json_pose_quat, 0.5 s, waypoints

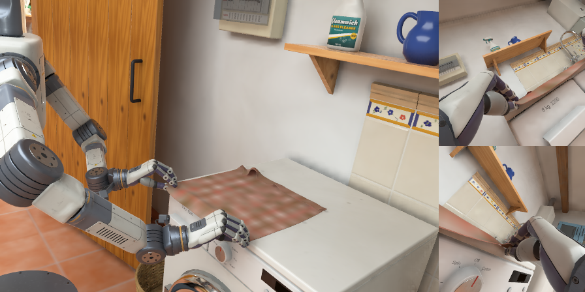R 590 -547 859, 89 -19 -42, 41 -9 91, 0, tips 14 38 126, 20 53 126, 4 50 126, -12 47 122, -28 49 110. L 491 -244 858, 87 -24 -43, -41 11 -90, 0, tips 15 -38 126, 20 -50 125, 4 -50 125, -12 -46 121, -28 -49 109. Base. Camera 203 -1236 1361, 37 87 -33, 93 -36 11
{"right": {"position": [0.590, -0.547, 0.859], "rotation": [0.417, 0.657, 0.528, 0.339], "gripper": 0.000, "thumb": [0.014, 0.038, 0.126], "index": [0.020, 0.053, 0.126], "middle": [0.004, 0.050, 0.126], "ring": [-0.012, 0.047, 0.122], "little": [-0.028, 0.049, 0.110]}, "left": {"position": [0.491, -0.244, 0.858], "rotation": [0.324, -0.513, 0.671, -0.426], "gripper": 0.000, "thumb": [0.015, -0.038, 0.126], "index": [0.020, -0.050, 0.125], "middle": [0.004, -0.050, 0.125], "ring": [-0.012, -0.046, 0.121], "little": [-0.028, -0.049, 0.109]}, "base": [0.000, 0.000, 0.000]}

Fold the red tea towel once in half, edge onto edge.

{"right": {"position": [0.590, -0.549, 0.874], "rotation": [0.396, 0.670, 0.541, 0.319], "thumb": [0.019, 0.075, 0.108], "index": [0.019, 0.032, 0.117], "middle": [0.005, 0.042, 0.121], "ring": [-0.012, 0.048, 0.122]}, "left": {"position": [0.492, -0.244, 0.874], "rotation": [0.307, -0.523, 0.686, -0.402], "thumb": [0.017, -0.065, 0.117], "index": [0.020, -0.036, 0.120], "middle": [0.004, -0.042, 0.123], "ring": [-0.012, -0.043, 0.120]}}
